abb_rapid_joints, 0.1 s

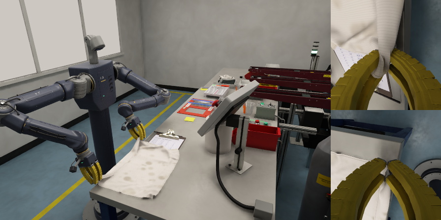R joints 75 102 -107 127 -138 56 120, 337 -571 892, 33 -4 -94, -93 12 -33, 2. L joints 68 -2 -100 120 88 -133 70, 399 -127 901, 48 -6 -87, -86 12 -49, 1. Camera 973 -1339 1661, -29 88 -38, 95 31 -3
T_ROB_R: MoveAbsJ [74.9,101.9,-106.9,126.9,-138.1,56.4,120.0], vmax, fine, tool0;
T_ROB_R: g_MoveTo 2.1;
T_ROB_L: MoveAbsJ [67.7,-1.7,-100.0,120.2,88.2,-133.3,70.0], vmax, fine, tool0;
T_ROB_L: g_MoveTo 0.9;

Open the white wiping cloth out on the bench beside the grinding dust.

T_ROB_R: MoveAbsJ [74.0,101.2,-108.3,126.3,-138.8,55.4,121.1], vmax, fine, tool0;
T_ROB_R: g_MoveTo 4.2;
T_ROB_L: MoveAbsJ [66.5,-1.7,-100.7,119.6,87.4,-132.4,69.3], vmax, fine, tool0;
